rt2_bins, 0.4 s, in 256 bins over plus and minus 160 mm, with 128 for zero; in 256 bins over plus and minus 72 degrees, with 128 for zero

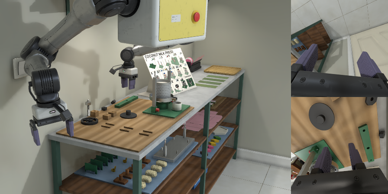R 522 -344 156, 0 -1 -100, 100 1 0, 42. L 56 447 228, -1 -9 -100, 30 95 -9, 94. Base. Camera -874 1055 668, 65 -71 -28, -74 -67 2

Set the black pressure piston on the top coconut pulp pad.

0 105 166 77 128 128 128 141 128 128 128 128 128 128 0 128 128 128
